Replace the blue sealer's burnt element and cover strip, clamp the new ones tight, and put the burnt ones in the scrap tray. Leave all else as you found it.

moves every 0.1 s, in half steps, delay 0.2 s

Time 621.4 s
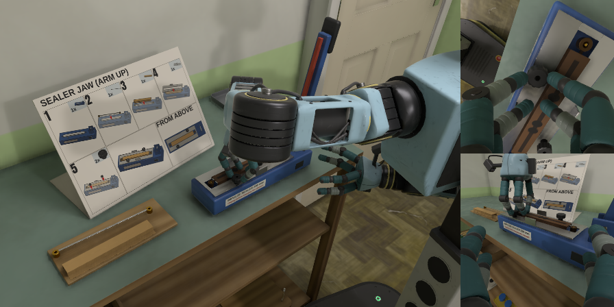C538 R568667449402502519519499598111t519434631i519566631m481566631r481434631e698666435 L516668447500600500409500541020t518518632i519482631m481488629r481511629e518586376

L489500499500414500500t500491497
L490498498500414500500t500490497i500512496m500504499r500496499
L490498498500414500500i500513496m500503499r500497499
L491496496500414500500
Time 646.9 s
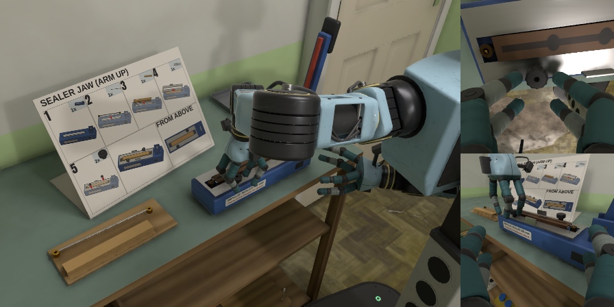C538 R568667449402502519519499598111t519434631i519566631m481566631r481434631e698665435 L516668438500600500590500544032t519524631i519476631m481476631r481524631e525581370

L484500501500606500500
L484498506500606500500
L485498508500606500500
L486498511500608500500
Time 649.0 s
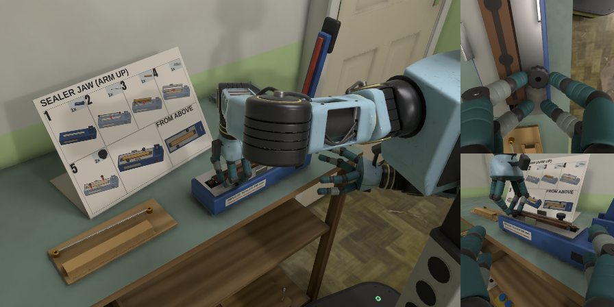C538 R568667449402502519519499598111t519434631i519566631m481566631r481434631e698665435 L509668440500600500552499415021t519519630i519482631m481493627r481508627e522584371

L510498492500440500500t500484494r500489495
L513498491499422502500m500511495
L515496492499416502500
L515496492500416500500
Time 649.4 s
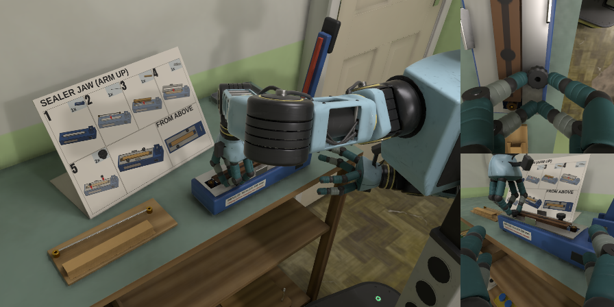C538 R568667449402502519519499598111t519434631i519566631m481566631r481434631e698665435 L510668439500600500569500428020t518518630i519482631m481495626r481506626e523583370

L516496494500416500500
L517496497500414500500e507498494
L517498497500414500500
L518498499500414500500
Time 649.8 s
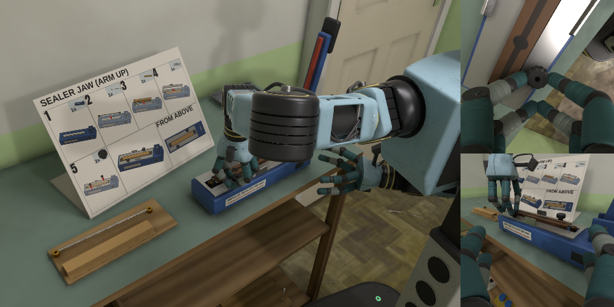C538 R568667449402502519519499598111t519434631i519566631m481566631r481434631e698665435 L512668438500600500595500470019t518518630i519482631m481495627r481506627e525582370

L517498501500414500500
L516500503500414500500
L515500505500416500500
L515500507500416500500
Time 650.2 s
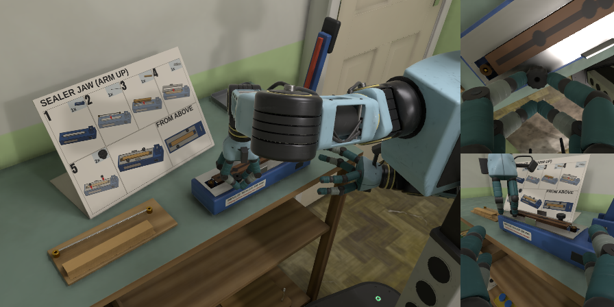C538 R568667449402502519519499598111t519434631i519566631m481566631r481434631e698666435 L515668437500600499598500520019t518517630i519482631m481495627r481506627e525581369

L514498509500416500500e495506502
L513498510500414500500
L512498512500414500500
L512500512500414500500
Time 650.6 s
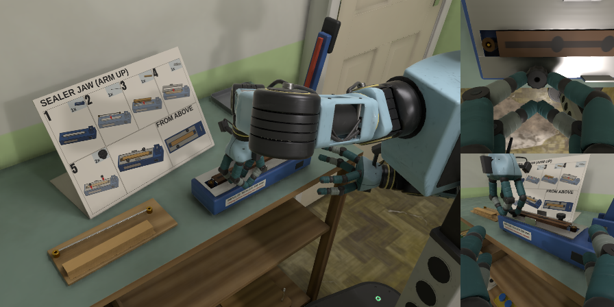C538 R568667449402502519519499598111t519434631i519566631m481566631r481434631e698666435 L517668439500600499576500565019t518517630i519482631m481495627r481506627e525581370

L509500513500414500500
L507500514500414500500
L505500513500416500500t500486495i499526488
L503500512499416502500e489512506
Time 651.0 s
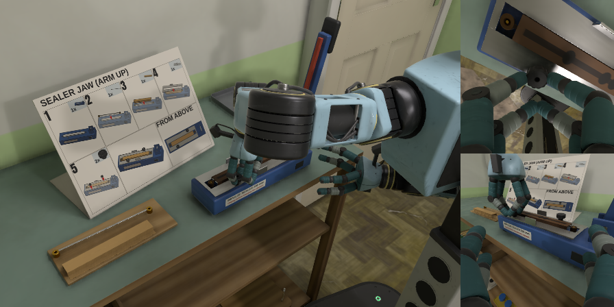C538 R568667449402502519519499598111t519434631i519566631m481566631r481434631e698666435 L518668441501600500535500594019t519517630i519482631m481495627r481506627e523582371

L502500514499416502500
L500500515499414502500
L498500514500414500500
L496498514500414500500
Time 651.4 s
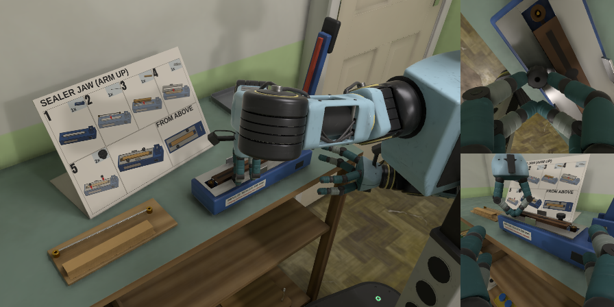C538 R568667449402502519519499598111t519434631i519566631m481566631r481434631e698666435 L519668443500600499485501599019t519518630i519483631m481495627r481506627e521583373

L494498513500414500500
L494498513500414500500
L492500512502414501500
L490500511501414503500
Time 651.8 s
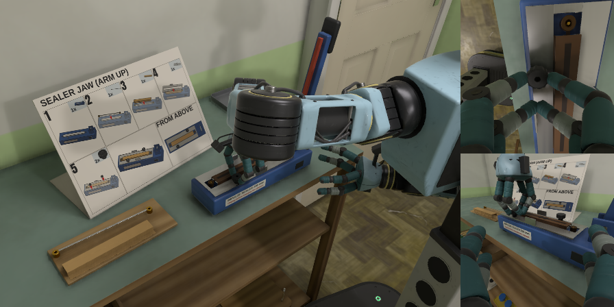C538 R568667449402502519519499598111t519434631i519566631m481566631r481434631e698666435 L518668445501600499439501579019t519518630i519483631m481495627r481506627e519585375

L490500508499416502500
L489500506500416500500e494510504
L487500505500414500500
L488500503500414500500
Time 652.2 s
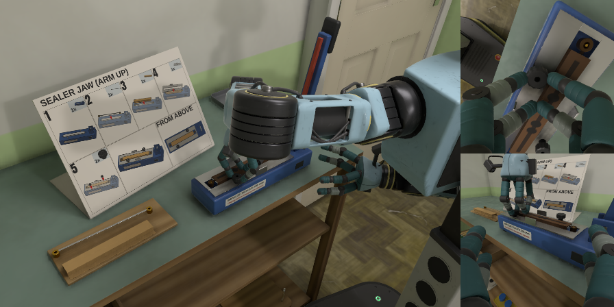C538 R568667449402502519519499598111t519434631i519566631m481566631r481434631e698666435 L515668447500600500406500534019t519518630i519483631m481495627r481506627e518586376

L488498501500414500500
L489498499500416500500
L487498499499416502500i499525488
L488496497499414502500i499525488
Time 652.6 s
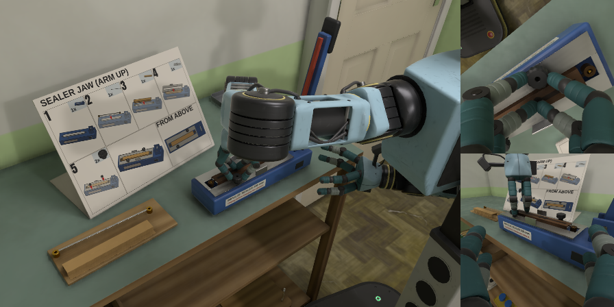C538 R568667449402502519519499598111t519434631i519566631m481566631r481434631e698665434 L513668447501600500400501490019t519518630i519483631m481495627r481506627e517586376

L489496495499414502500i499525488
L491496491500414500500i499526488
L493496490500424500500i499526488e508498493
L496498494500448500500i499525488
